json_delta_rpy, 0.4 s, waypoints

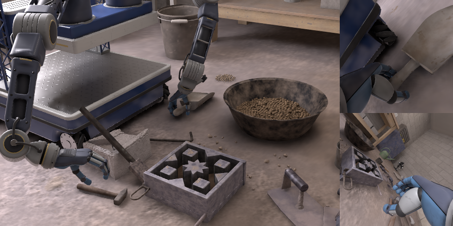R 648 -506 199, 36 31 -88, 67 58 47, 40, tips 12 13 104, 18 66 105, 3 66 105, -10 67 102. L 426 189 22, 21 2 -98, 98 7 21, 39, tips 12 -14 104, 18 -65 105, 3 -66 105, -10 -66 102. Camera 1356 -1100 830, -54 71 -45, 80 59 -4

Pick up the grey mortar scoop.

{"right": {"position": {"x": -0.1, "y": -0.1, "z": 0.1}, "grip": 0.50, "thumb": {"thumb_x": 0.1, "thumb_y": 0.4, "thumb_z": -0.3}, "index": {"index_x": 0.0, "index_y": 0.1, "index_z": 0.0}, "middle": {"middle_x": 0.0, "middle_y": 0.2, "middle_z": 0.0}, "ring": {"ring_x": 0.0, "ring_y": -0.2, "ring_z": 0.0}}, "left": {"position": {"x": -0.1, "y": -0.1, "z": -0.1}, "grip": 0.33, "thumb": {"thumb_x": 0.0, "thumb_y": -5.4, "thumb_z": 0.0}, "index": {"index_x": 0.0, "index_y": 8.0, "index_z": 0.0}, "middle": {"middle_x": 0.0, "middle_y": 6.4, "middle_z": 0.0}, "ring": {"ring_x": 0.0, "ring_y": 7.9, "ring_z": 0.0}}}
